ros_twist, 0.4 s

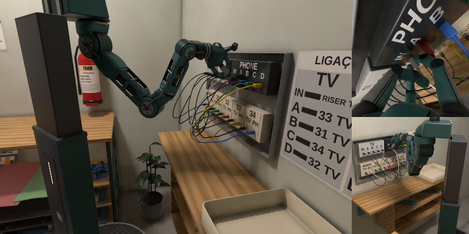R 417 -452 401, 68 -32 -66, -60 28 -75, 26, tips 0 30 106, 14 8 153, -15 9 154. Base. Camera -421 -826 493, 75 59 -30, 63 -78 1

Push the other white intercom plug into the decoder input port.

twist: {linear: {x: 0.001, y: -0.001, z: 0.000}, angular: {x: 0.00, y: 0.00, z: 0.00}}
gripper: {position: 0.038}
thumb: {thumb_x: 0.000, thumb_y: 0.000, thumb_z: 0.000}
index: {index_x: 0.020, index_y: 0.011, index_z: 0.004}
middle: {middle_x: 0.002, middle_y: -0.001, middle_z: 0.001}
cmd_vel: {linear: {x: 0.000, y: 0.000}, angular: {z: 0.000}}
